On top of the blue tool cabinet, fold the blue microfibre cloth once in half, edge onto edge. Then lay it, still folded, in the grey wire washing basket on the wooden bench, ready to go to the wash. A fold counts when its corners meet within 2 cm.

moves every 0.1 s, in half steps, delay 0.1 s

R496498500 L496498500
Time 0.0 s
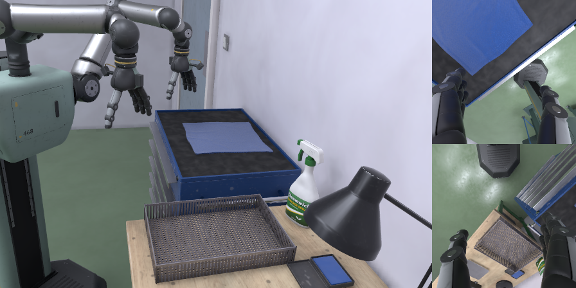C525 R445602512501600499549500587126t500425645i523574647m500574647r477574647e366539497 L473614621500600499452499412126t500576645i523426647m500426647r477426647e404544653

R496496500 L496494500
R496486500e504488502 L496484500e504488498
R496472498e504474498 L496472498e504474500
R496462498e504464498 L496462498e504462498
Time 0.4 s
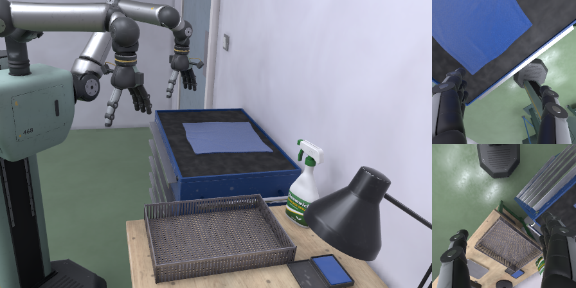C525 R445600512501600499548500587126t500425645i523574647m500574647r477574647e366538498 L473612621500600499452499412126t500576645i523426647m500426647r477426647e404543653

R496454500e503460506 L496452500e503456494
R496446500e501458514 L498446500e501454492
R496448500e501458512 L498448500e503454492
R496454500e503460506 L496454500e502456496
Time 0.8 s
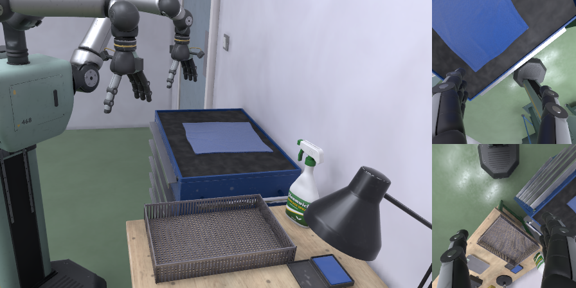C525 R445590512501600499549500587126t500425645i523574647m500574647r477574647e366529499 L473602621500600499452499412126t500576645i523426647m500426647r477426647e404534652

R496458500e504462502 L496458500e504460498
R496460498e504462502 L496458498e504460498
R496458498e504460502 L496456498e504460498
R496458500e504462502 L496458500e504460498
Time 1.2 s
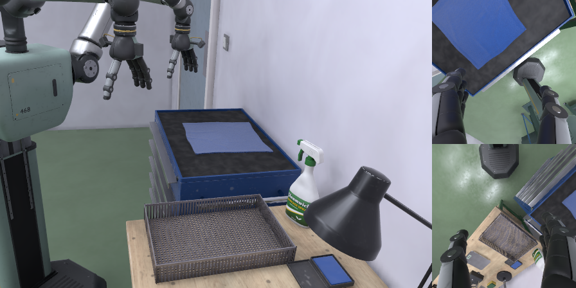C525 R445580512501600499548500587126t500425645i523574647m500574647r477574647e366520499 L473592621500600499452499412126t500576645i523426647m500426647r477426647e404524652

R496458500e504460502 L498458500e504460498
R496458500e504462502 L496458500e504460498
R496460500e504462502 L496458500e504460498
R496460500e504462502 L496458498e504460498
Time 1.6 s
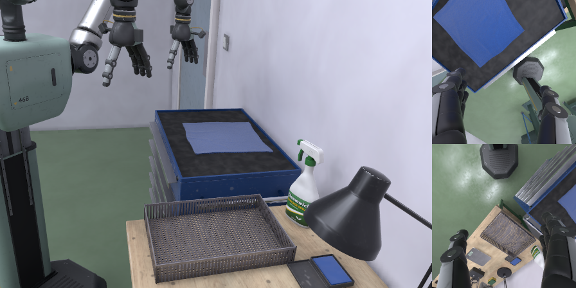C525 R445571512501600499549500587126t500425645i523574647m500574647r477574647e366510499 L473583621500600499452499412126t500576645i523426647m500426647r477426647e404515652

R496460498e504462500 L496458498e504460498
R496464498e504462496 L496464500e506462503
R496474500e507466489 L496472500e507468507
R496486500e507482493 L496484500e506482505
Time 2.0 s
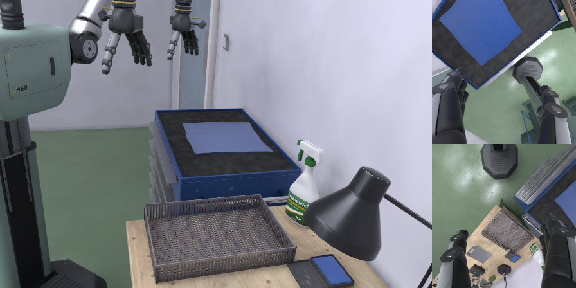C525 R445563512501600499548500587126t500425645i523574647m500574647r477574647e366501499 L473575621500600499452499412126t500576645i523426647m500426647r477426647e404507652

hold
hold
hold
hold
hold
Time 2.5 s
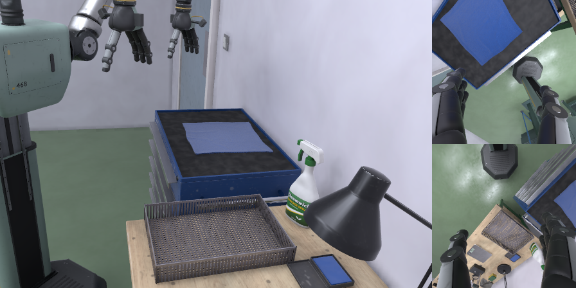C525 R445562512501600499548500587126t500425645i523574647m500574647r477574647e366499497 L473574622500600499452499412126t500576645i523426647m500426647r477426647e404504653

Ri500503499r500503499
Ri500511495r500511495
Ri500517491r500517491
Ri500521487r500521487
Ri500516489r500516489
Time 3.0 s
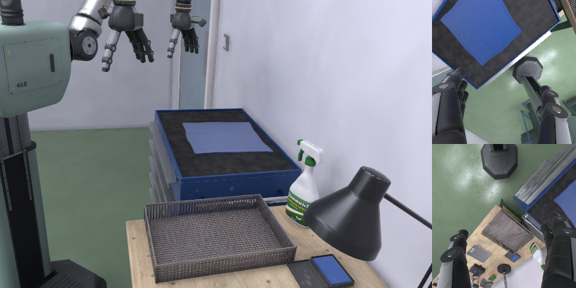C525 R445562512501600499548500587126t500425645i523586641m500574647r477586641e366499497 L473574622500600499452499412126t500576645i523426647m500426647r477426647e404504653

Ri500511492r500511492
Ri500507495r500507495 L496498498
hold
Ri500502498r500502498
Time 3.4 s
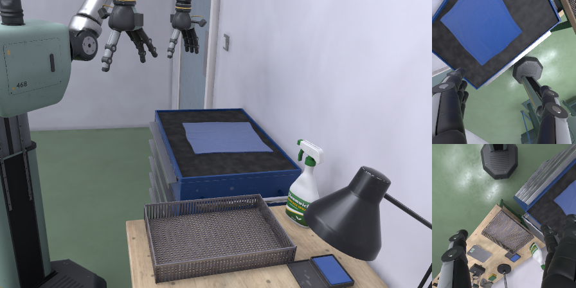C525 R445562512501600499548500587126t500424645i523601630m500574647r477601630e366499497 L473574621500600499452499412126t500576645i523426647m500426647r477426647e404504653

L495510493496498496500t500496500i500504500m500504500r500504500e499510514
Ri500501499r500501499 L494532483489496493500t500493500i500508500m500508500r500508500e490526539
Ri500502498r500502498 L490554475479494488500t500490500i500510500m500510500r500510500e489552571
L489570469473492483500t500489500i500510500m500510500r500510500e493580592
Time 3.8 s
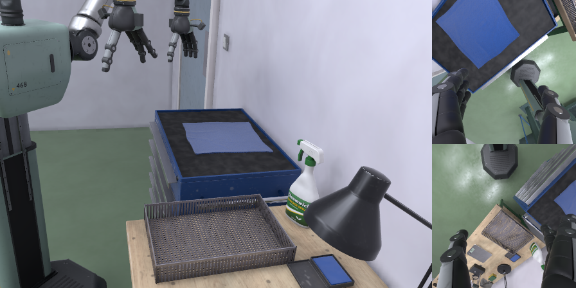C525 R445562511501600499548500587126t500424645i523599632m500574647r477599632e366499498 L473579619503600494454496411121t500570645i523432647m500432647r477432647e403507657

Ri500504496r500504496 L490582463470492481500t500491500i500510500m500510500r500510500e495598592
Ri500504496r500504496 L492586459470490483500t500493500i500510500m500510500r500510500e502610585
L496584457471490485500t500494500i500511500m500511500r500511500
L498582458473490487500t500494500i500511500m500511500r500511500
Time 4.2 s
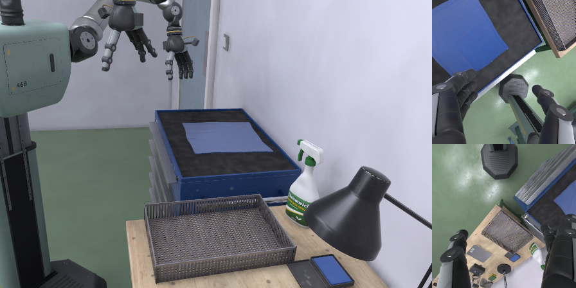C525 R444562512501600499548500587126t500424645i523599632m500574647r477599632e366499497 L472598611516595473459482411098t500560646i523445647m500445647r477445647e402527677

L504582460477488490500t500493500i500511500m500511500r500511500
L511586465478486494500t500492499i500511500m500511500r500511500
L523586472482482498500t500491499i500505500m500505500r500505500
L538584480487480505500t500491500i500505500m500505500r500505500
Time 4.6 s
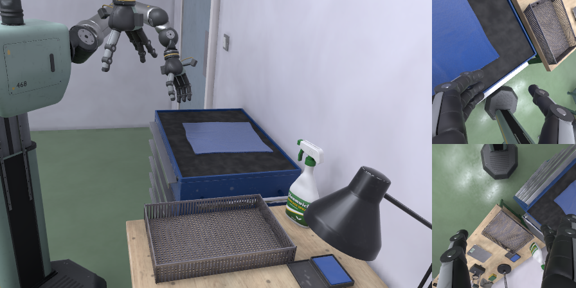C525 R445562511501600499549500587126t500424645i523599632m500574647r477599632e366499497 L475617603525588459466468411077t500553645i523458647m500458647r477458647e404545685

L553578489497478512500t500490500i500504500m500504500r500504500
L565568496507476515500t500499500i500501500m500501500r500501500
L570558503512474517500t500493499i500505499m500505499r500505499
L566546506514476519500t500500499i500501500m500501500r500501500e597652449
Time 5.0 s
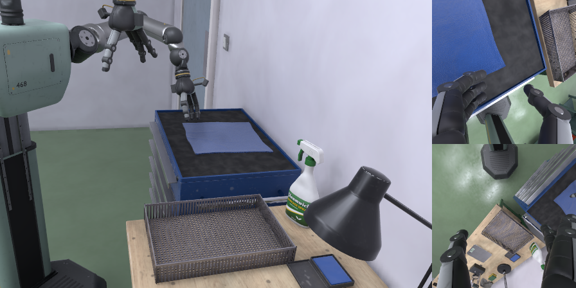C525 R445562512501600499548500587126t500424645i523599632m500574647r477599632e366499497 L488634600523590463485466407067t500546645i523461647m500461647r477461647e419560683

L548532507513482515500t500496500e580608444
L530516503511490509500t500494500i500502500m500502500r500502500e552540457
L520508504511492507500t500499500i500499500m500499500r500499500e539502468
L518508504509492507500t500498500i500501500m500501500r500501500e533488473
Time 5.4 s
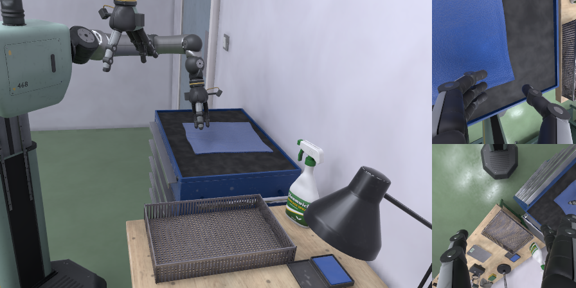C525 R445562512501600499548500587126t500424645i523599632m500574647r477599632e366499497 L498641602517595472499472404060t500541645i523463647m500463647r477463647e435581673

L522510504509490507500i500499500m500499500r500499500e533480473
L529512507511490509500e537472467
L535514507513488509500e540472460
Re505502507 L541518508515486512500e547468446
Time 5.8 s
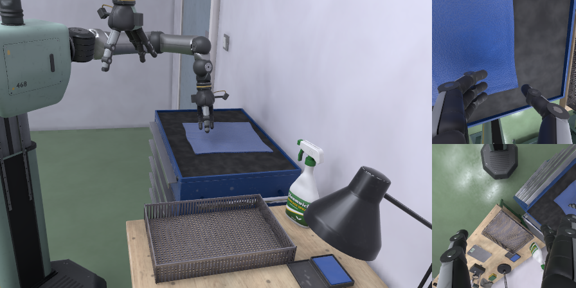C525 R445562512501600499548500587126t500424645i523599632m500574647r477599632e366499497 L504644603512597480508479403060t500540645i523462647m500462647r477462647e442577667

L547520509517484514500e553464431
L553520509521482514500e559464413
L555524511523482514500e560466395
L539530512517486508500e540480424
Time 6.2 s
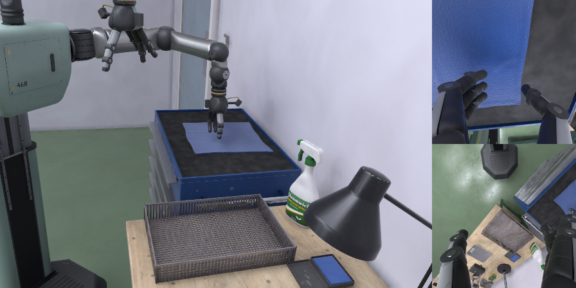C525 R445562512501600499548500587126t500424645i523599632m500574647r477599632e366499497 L515649605502600494522494403060t500540645i523462647m500462647r477462647e453569652

L519538510e520492456
L505540507e510500477
L500536504500500500500e508506485
L496528502e505506490
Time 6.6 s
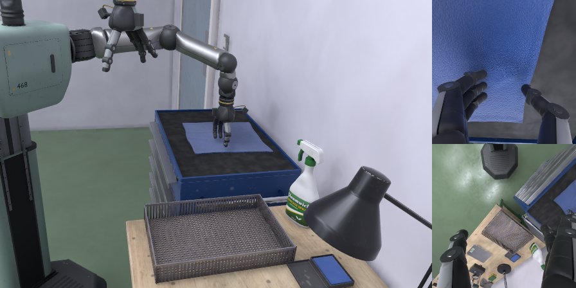C525 R445562512501600499548500587126t500424645i523599632m500574647r477599632e366499497 L520657607500600500526500403060t500540645i523462647m500462647r477462647e458566641

L496522498
L496512496
L496504498
hold
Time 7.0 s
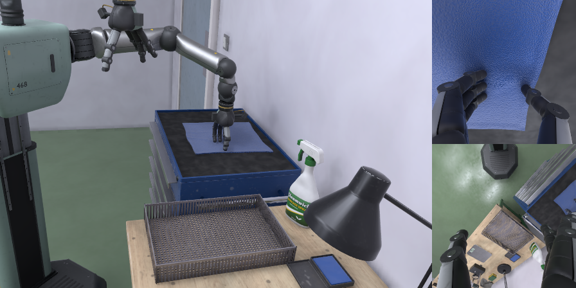C525 R445562511501600499548500587126t500424645i523599632m500574647r477599632e366499497 L520661607500600500526500404060t500540645i523462647m500462647r477462647e459567640

hold
R502516504500492496500t500501500i500503497m500499500r500503497 L495504487
R505534507499484494500t500505500m500495500 L493506473
R507550507499478490500t500508500m500492500 L488506455
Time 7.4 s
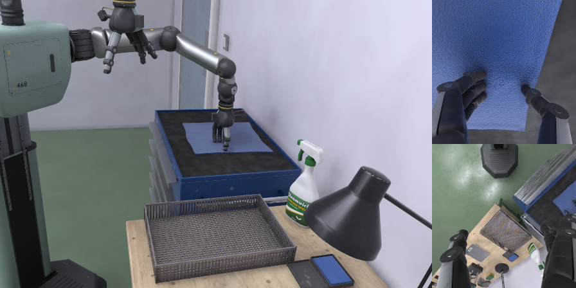C525 R445565513502600499545500589126t500425645i523599632m500573647r477599632e366499495 L520661606500600500527500404060t500540645i523461646m500461646r477461646e459567640

R511560511499472488500t500510500m500490500 L488506443500498500500i500501500r500501500
R513564515499470488500t500510500m500490500 L486506436m500501500
R514562519499470488500t500509500m500490500e513518465 L484506434498498500500r500502500
R514562519501470486500t500507499m500490499e515518469 L484506436i500502500
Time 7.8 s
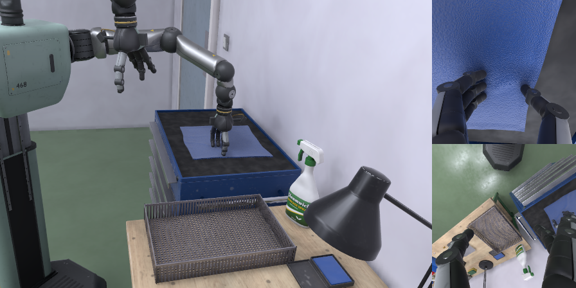C525 R449578515510599499525498597106t500437646i523599633m500560647r477599633e369503485 L518661594500600501528501404060t500539645i523461646m500461646r477461646e461567634

R514562521501470486500t500506499m500489499 L484508436e512502457
R514562519503468488500t500506500m500489500 L485508432498498500500t500501501e510492455
R516560518503470488500t500507500m500489500 L485508432m500502501r500502501
R518562518503470488500t500508500m500489500 L485508430i500502501
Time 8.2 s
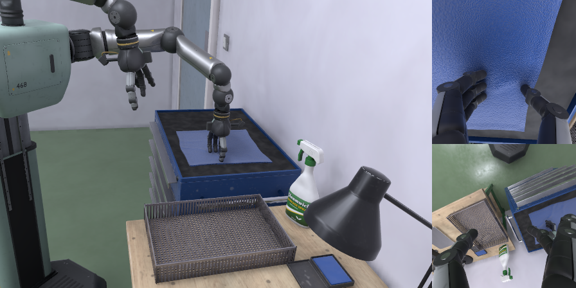C525 R453592520519598504502496600087t500444645i523599633m500548646r477599633e372508479 L516661580501600501529500404060t500539645i523462646m500461646r477461646e463566626

R518560520505470488500t500509500m500488500 L485508432498498500500
R516552518505474490500t500509500m500488500 L486508438t500502500m500502500
R511542515503478490500t500509500m500488500 L485508446r500503500
R509532513503484492500t500509500m500489500e517512494 L488508459498498500500
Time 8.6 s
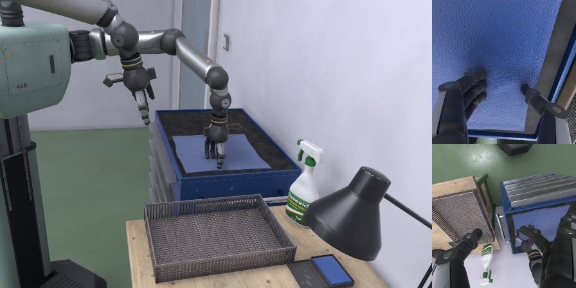C525 R457605525525596511480494598064t500453645i523599633m500534647r477599633e377514474 L514661567501600501530500405060t500539645i523462647m500462647r477461647e465566617

R505522509503490494500t500509500m500495500 L491508471r500503500
R502512504500494496500t500509500m500496500 L492508483i500501500
Rt500510499
Rt500511499
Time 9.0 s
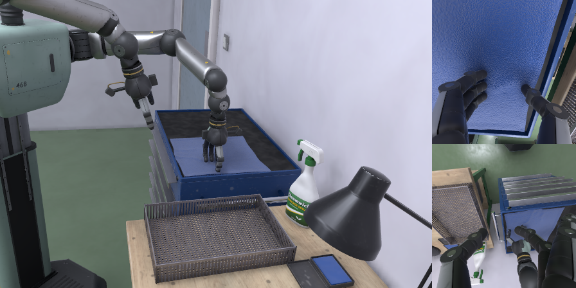C525 R458609526527595513473494596046t500462645i523599633m500526646r477599633e379516473 L513661562501600501531501405060t500540645i523462647m500462647r477462647e465566612

Rt500503499m500495499
Rt500511498i500501499m500481494r500501499 Li500501499
Rt500502500i500504496m500501500r500504496
R496498498t500504501i500504496r500504496
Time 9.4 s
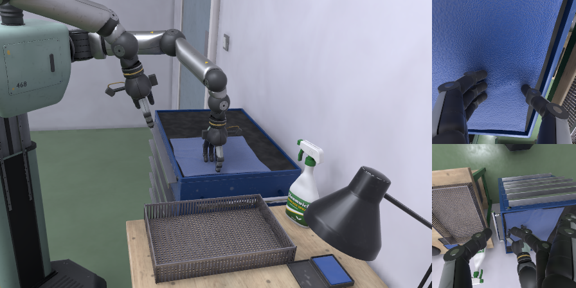C525 R458609526528595513473494596027t500471644i523598633m500515644r477598633e379516473 L513661562501600501531500405060t500540645i523463646m500462647r477462647e465566612

R496496496t500501501i500504496m500510503r500504496
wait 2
Li500500501m500500499
hold
R501508510502500498500i500504496r500504496 L496496498
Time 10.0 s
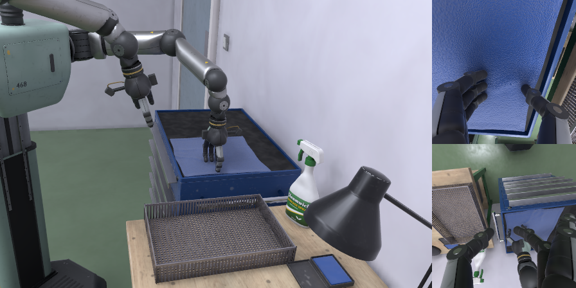C525 R458609526528595513473494596034t500473645i523598634m500525647r477598634e379516473 L513661562501600501531500405060t500540645i523463646m500462646r477462647e465566612

R507522531503500494500 L496474500i500499500
R515538552503500490500 L503452508t500497500i500504500m500503501r500503500
R521550570505500488500 L518436526500502500500t500493500i500507500m500506501r500506500e494460503
R524556581505500486500i500504497r500504497 L532442545t500490500i500510500m500510501r500509500e494458495
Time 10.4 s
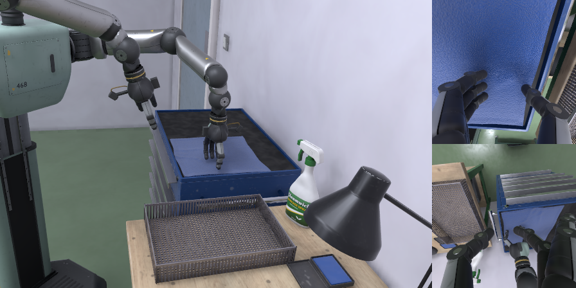C525 R461614532531594515473494596034t500473645i523597634m500525647r477597634e383519475 L514656562501600500531500405060t500540645i523463647m500463646r477464647e465563614

R526558581506500484500 L545462557502502498500t500488500i500505500m500510500r500505500e494472497
R525560577505500486500 L552478565502502496500t500495500i500505500m500505500r500505500
R527562577505500488500i500504496r500504496e545550557 L554484566t500495500i500505500m500504500r500504500
R527564577503500488500e542552564 L554484566500504498500t500489497i500507499m500506499r500507499
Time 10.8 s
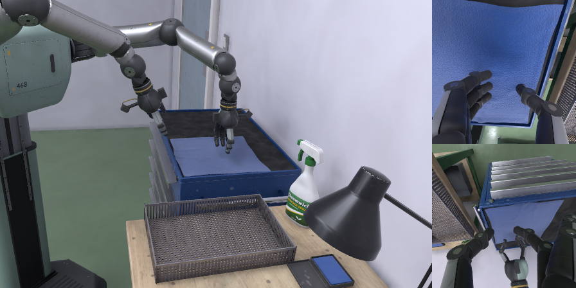C525 R467627550540590518472492596034t500473645i523599632m500525647r477599632e393528485 L523648574502600500529500404039t500530645i523471647m500473647r477471647e463556615

R527564575503500490500i500504497r500504497e543568556 L550482565502504496500t500498500i500501500m500501500r500501500
R523560569503500492500i500503498r500503498e542588540 L546486561502502496500t500499500i500501500m500501500r500501500
R518552560503500492500i500503497r500503497e535590530 L541494552i500499500m500499500
R514542544e526578525 L532502539
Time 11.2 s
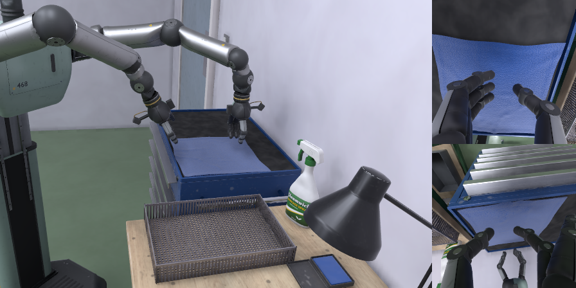C525 R474641567545587520472492596034t500473645i523602630m500525647r477602630e403543497 L536645588503600501527500404032t500525645i523475647m500476646r477475647e464557613

R511530531500500496500i500502498r500502498e518564520 L523504528t500501500
R506518521e511546513 L510502517
R499506508 L499500508
L494498501
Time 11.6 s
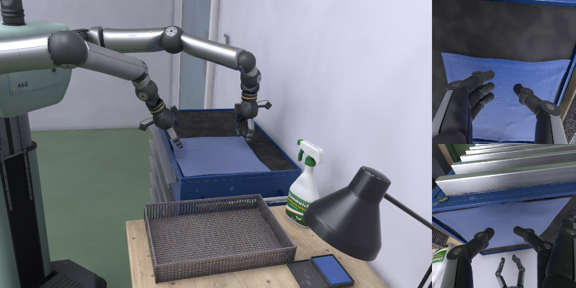C525 R478648575547586521472492596034t500473645i523601631m500525647r477601631e407556501 L542646595504600501527500404033t500526645i523475646m500475646r477475647e465562606

hold
hold
R508512503e505526509 L494518499
R517526508498500502500e509558513 L494538497500502502500
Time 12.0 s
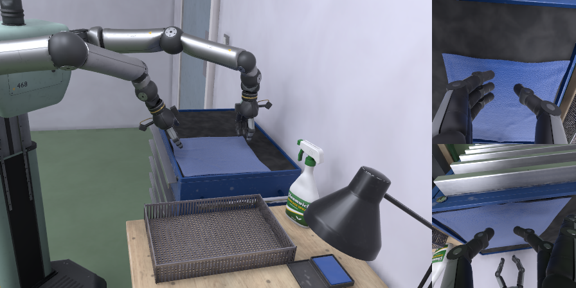C525 R477648575548585521472492596034t500473645i523601631m500525647r477601631e407556501 L542645595504600501527500404034t500527645i523475646m500475646r477475647e465562605

R521538510e513594513 L496552496
R520544504496502502500e505616507 L497556494
R508540499e500596504 L494546497
R498532498e497556506 L492532497
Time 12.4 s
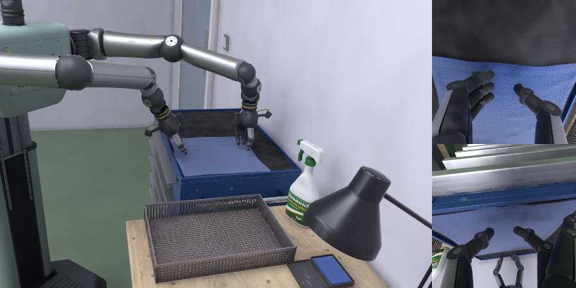C525 R482656577546587519472494596034t500473645i523601630m500525647r477601631e409574503 L543656595503600501526500403034t500527645i523475646m500475646r477475647e465570602

R496520500e497536506 L490522499
R496512500e498524504 L490514499
R496508500 L490512499
L492512499500500502500
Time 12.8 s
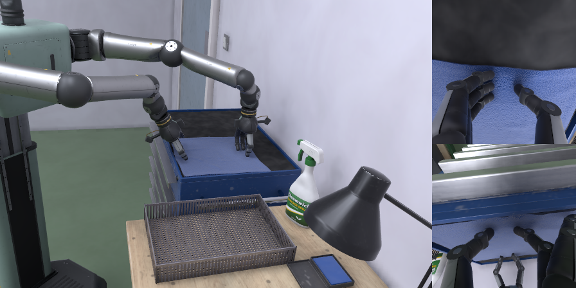C525 R482661577547587518473495596034t500473645i523601630m500525647r477601631e408583503 L543661594503600501526500403033t500527645i523475646m500475646r477476646e465573601

Lr500499501
Lm500499501
R498506500 Lt500499501i500501501m500501501r500500501
R498506500500500498500 Lt500496500i500504500m500504500r500504500
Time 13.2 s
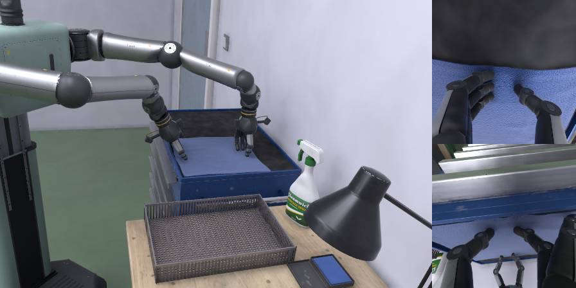C525 R482661577547586518473495596033t500474644i523601630m500525647r477601631e408584503 L543661594503600501526500403033t500526644i523475646m500475646r477476646e465574600

R498506500498500496500t500500501i500501499m500498500r500501499 Li500505500m500505500
R498506500500500496500t500504501m500495500 Lt500495500i500505500m500505500
Li500505500m500505500r500504500
Rt500505500i500502498m500495500r500502498 Lt500496500i500505500m500504500r500503501
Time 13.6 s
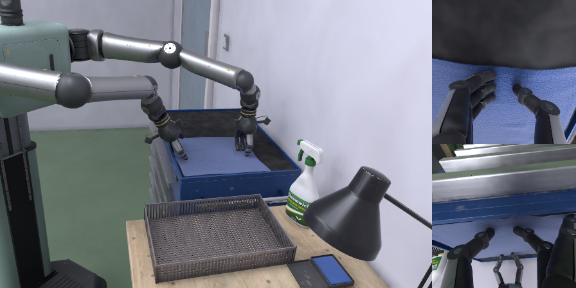C525 R482661577550585517473497596031t500474645i523601631m500523647r477601631e408584503 L543661594503600501526500403027t500524645i523479646m500479646r477478646e465575600

Rt500505500m500495500 Lt500496500i500505500m500505500r500503501
R498506502t500506500m500495500 Lt500496500i500505500r500503501
Rm500495500 Lt500496500i500505500m500504500r500504500
Rt500505500m500494500 Lt500496500i500505500m500504500
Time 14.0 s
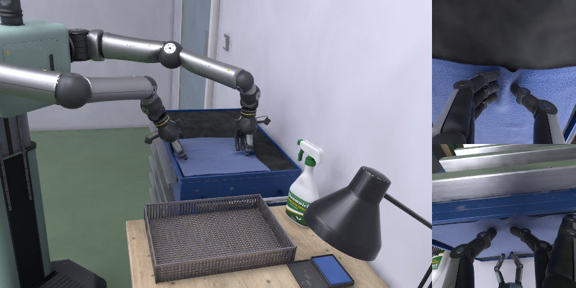C525 R482661576550585517473497596022t500478645i523600632m500518647r477600632e408584502 L543661594503600501526500403018t500520644i523484646m500484646r477482646e465575600

Rt500505500m500494500 Li500505500m500504500r500504500
Rt500505500m500494500 Lt500497501m500504501r500503501
Rt500505500m500494500 Lt500497501i500504500m500504501r500503501
Rt500505500m500494499 Lt500496500i500504500m500504500r500503501
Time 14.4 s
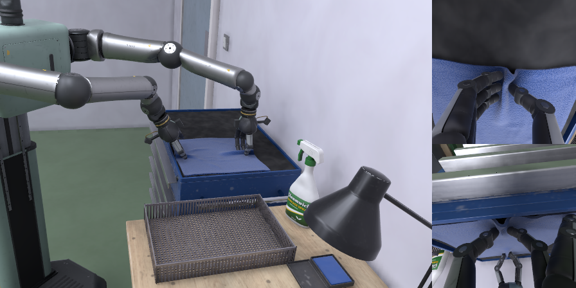C525 R482661576550585517473497596012t500483645i523600632m500512647r477600632e408584502 L543661594503600501526500403010t500516644i523490646m500488646r477486646e465575600

Rt500505500m500493499 Lt500495500i500504500m500505500r500504501
Rt500505500m500493499 Lt500495500i500505500m500505500r500504500
Rt500505500 Lt500501500m500505500r500504500
Rt500500499m500493499 Lt500501500i500505501m500501500r500504501
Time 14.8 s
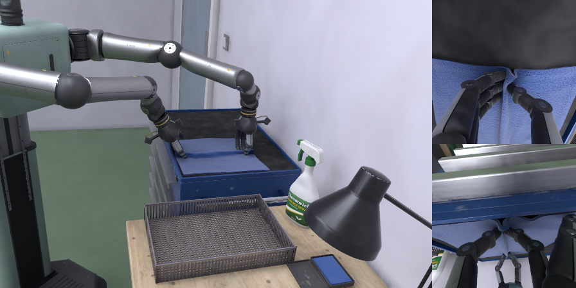C525 R482661577550585517473497596004t500487645i523600632m500508647r477600632e408584502 L543661594503600500526500403005t500514645i523494646m500492647r477491646e465574600

Rt500503499m500494498 Li500505500r500504501
Rt500507497i500501499m500489495r500501499 Lr500504501
Rt500511496i500497502m500485492r500497502 Lr500505500
Ri500494505m500485492r500494505 Li500501500r500502500
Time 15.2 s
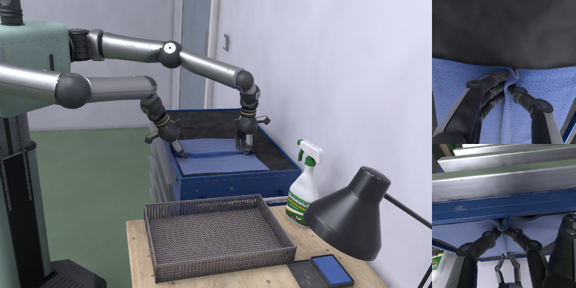C525 R482661577550585517473497596002t500486645i523600632m500506648r477600632e408584502 L543661594503600500526500403005t500516645i523498647m500493647r477495646e465574600

Ri500494505r500494505 Lt500496498i500502499m500502499
Ri500495503r500496503 Lt500493497i500504498m500504499r500501499
Ri500496503r500496503 Lt500491496i500505497m500505498r500503498
Ri500496502 Lt500491497i500504498r500502499
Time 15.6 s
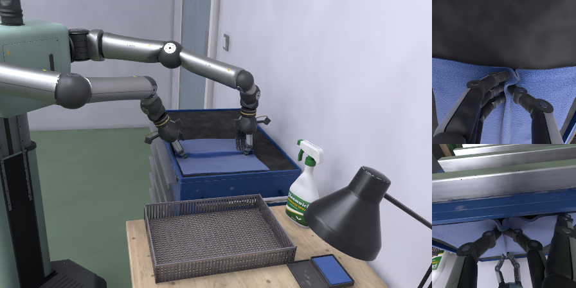C525 R482661577550585517473497596002t500487645i523592638m500506647r477593638e408584502 L543661594503600500526500403004t500515645i523500646m500493646r477498646e465574600

Ri500494503
Ri500496503
Ri500493504r500499501
hold
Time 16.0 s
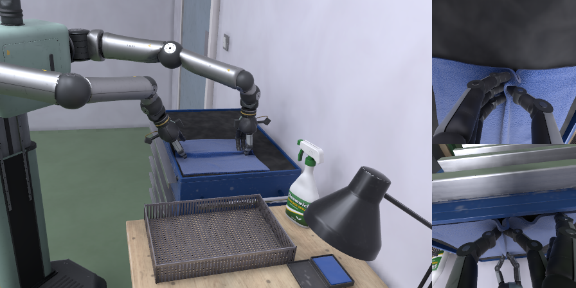C525 R482661577550585518473496596002t500487645i523590639m500506647r477590640e408584502 L543661594503600500526500403003t500514644i523502645m500493646r477498645e465574600

R498492498i500496502 L494496501500500500500
R498470496i500494503 L494474501496500498500
R501442494500500498500i500494503 L494444495492498495500
R497418490i500494503 L493414489491500493500
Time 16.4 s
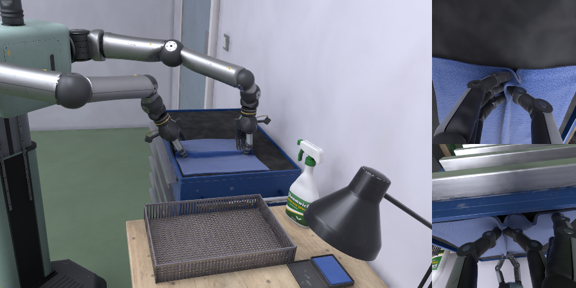C525 R483659576549585518473496596001t500487645i523586641m500506647r477589640e408583501 L543660594503600499526498403003t500514644i523502645m500493646r477498645e465572603

R496408482500500498500i500495502 L492404483489500491500
R499408474i500496502 L494406477487500491500
R505416466498502500500 L501416468487500493500
R510426455496502500500 L506426456486500495500
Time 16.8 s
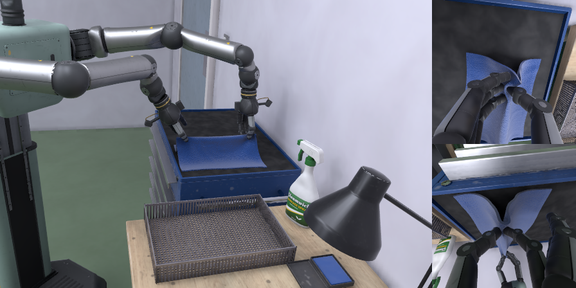C525 R483640573550584518472496596001t500487645i523579644m500506647r477589640e408573496 L543640591509599490526488404003t500514645i523502645m500493646r477499645e464558615

R516434443496502500500 L512434443486500495500
R517444433494502499500 L513444433489500493500
R517456425490502499500 L513456425489500493500
R518466421488504499500 L516468421490500495500
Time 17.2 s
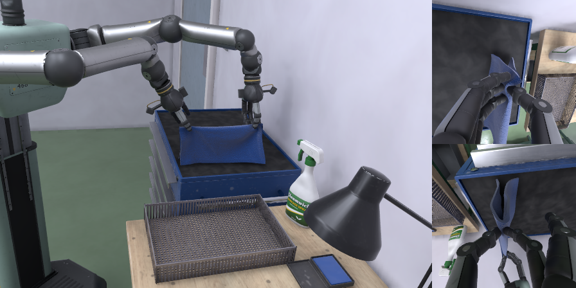C525 R487626561551585514474499597001t500487645i523578645m500506647r477589640e407564490 L547626579514597481525478406003t500514645i523502645m500493646r477499645e463553611

R517476425486504499500 L515480425492500495500
R515488431484504498500e495474493 L513486431494500495500
R511494447486504499500e494466501 L507494448496500498500
R508494463490504499500e495472506 L504494462
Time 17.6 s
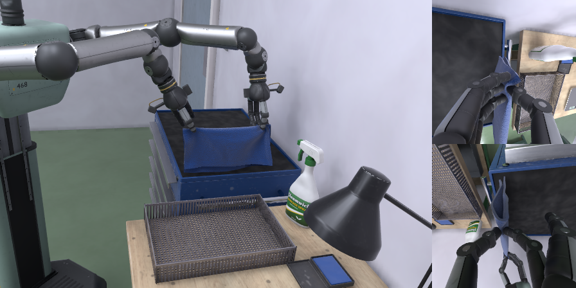C525 R491621544552586504476509597001t500487645i523578645m500506647r477589640e405558486 L551621562517595475524472407003t500514645i523502645m500493646r477499645e463555594

R502496478494502499500 L498498478498500498500
hold
R496498498
hold
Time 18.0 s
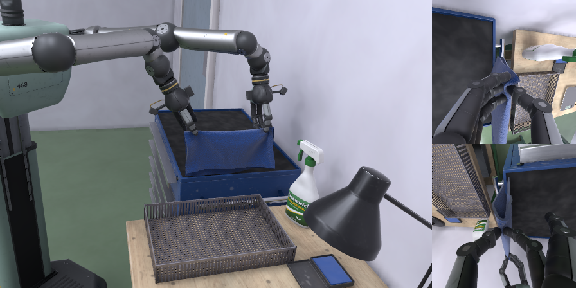C525 R493620539552585499478514596001t500487645i523578645m500506647r477589640e405554486 L553621556518595474524470407003t500514645i523502645m500493646r477499645e462557588

hold
L492498499
hold
R494498501
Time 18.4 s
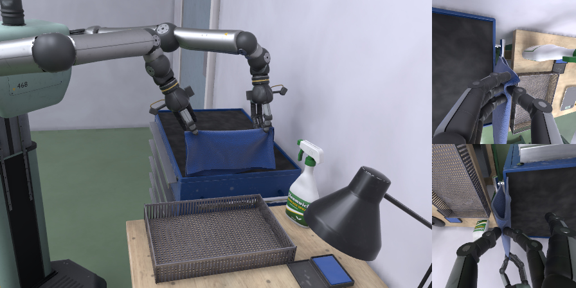C525 R493620539552585499478514596001t500487645i523578645m500506647r477589640e405554486 L553621556518595474524470407003t500514645i523502645m500493646r477499645e462557588

hold
R494498499
hold
hold
